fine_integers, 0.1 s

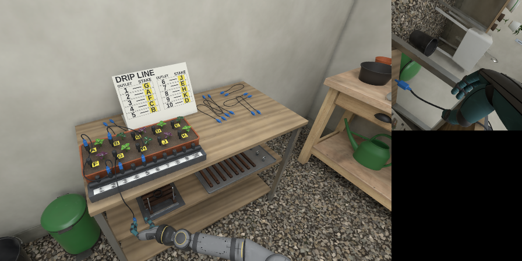R 548 137 724, 95 11 -28, -12 99 0, 30, tips 12 18 104, 18 61 105, 4 61 105. Base. Camera 73 107 1544, 71 -32 -63, -41 -91 0
54783,13662,72391,-1112,18514,779,3026,1237,1804,10405,1775,6064,10519,364,6118,10522,0,0,0

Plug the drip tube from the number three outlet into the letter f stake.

54849,13609,71343,-1119,18506,770,3023,1249,1779,10407,1771,6071,10517,366,6099,10450,0,2,0
